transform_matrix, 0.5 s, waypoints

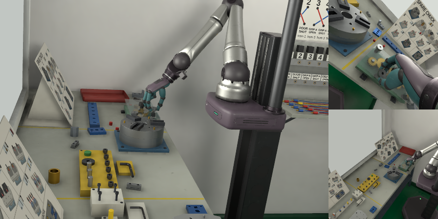R 361 -124 70, -2 0 -100, 100 9 -2, 20, tips 13 29 124, 24 65 125, 6 64 125, -10 43 56, -21 41 51. Base. Camera 806 1627 631, -26 -92 -30, -97 23 11
matrix: -0.091 0.996 -0.022 0.361 0.996 0.091 0.004 -0.124 0.005 -0.021 -1.000 0.070; gripper: 0.020; thumb: 0.013 0.029 0.124; index: 0.024 0.065 0.125; middle: 0.006 0.064 0.125; ring: -0.010 0.043 0.056; little: -0.021 0.041 0.051
base: 0.000 0.000 0.000

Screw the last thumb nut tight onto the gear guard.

matrix: 0.612 0.791 -0.005 0.362 0.791 -0.612 0.000 -0.124 -0.003 -0.004 -1.000 0.071; gripper: 0.005; thumb: 0.018 0.047 0.118; index: 0.022 0.054 0.122; middle: 0.006 0.056 0.123; ring: -0.011 0.043 0.056; little: -0.021 0.042 0.051
